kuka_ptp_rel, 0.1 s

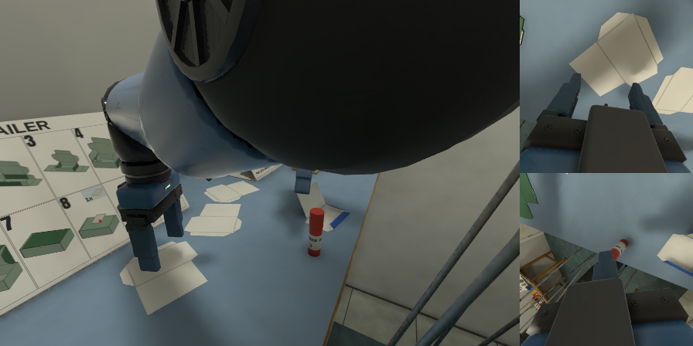R joints -11 -1 93 31 -103 -19, 354 -50 126, -30 46 -84, 46 -70 -55, 0. L joints -1 0 88 0 -88 46, 430 207 70, -1 0 -100, 71 -71 -1, 76. Torso joints 801. Base. Camera 70 285 321, 73 -58 -35, -63 -78 -2

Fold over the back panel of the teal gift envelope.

R: GRIP(1.1)
L: PTP_REL {A1 -0.15, A2 1.12, A3 -1.80, A4 -0.12, A5 0.95, A6 6.80}
